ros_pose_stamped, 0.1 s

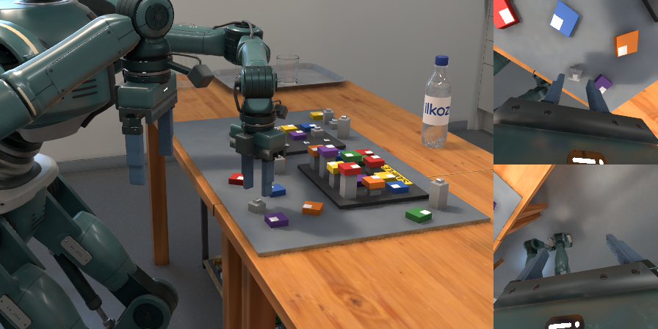R 355 -324 974, 0 0 -100, 0 -100 0, 110. L 441 21 803, 0 0 -100, 82 -57 0, 42. Base. Camera 678 -1183 1308, -20 92 -35, 98 21 0
right_pose: {position: {x: 0.3549, y: -0.3241, z: 0.9738}, orientation: {x: 1.000, y: 0.000, z: 0.000, w: 0.000}}
right_gripper: {position: 0.1100}
left_pose: {position: {x: 0.4411, y: 0.0208, z: 0.8032}, orientation: {x: -0.887, y: -0.462, z: -0.001, w: 0.001}}
left_gripper: {position: 0.0421}
base: {forward: 0.0000, left: 0.0000, turn_left: 0.000}

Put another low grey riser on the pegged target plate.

right_pose: {position: {x: 0.3549, y: -0.3241, z: 0.9737}, orientation: {x: 1.000, y: 0.000, z: 0.000, w: 0.000}}
left_pose: {position: {x: 0.4408, y: 0.0214, z: 0.7972}, orientation: {x: -0.887, y: -0.462, z: -0.001, w: 0.000}}
base: {forward: 0.0001, left: 0.0001, turn_left: 0.000}
